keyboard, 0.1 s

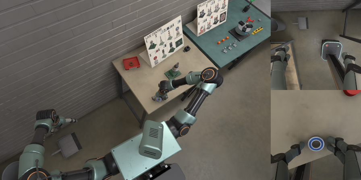R 239 1228 480, 0 100 0, 98 0 19, 55, tips 0 -37 146, 12 36 147, -12 36 147. L -407 1019 205, 0 100 0, 88 0 48, 126, tips 0 75 145, 12 -74 147, -12 -74 147. Base. Camera 1248, 3 91 41, 100 -4 0

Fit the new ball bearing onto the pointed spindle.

R> f1 x23 thumb 0 4 0 index 0 -4 0 middle 0 -4 0
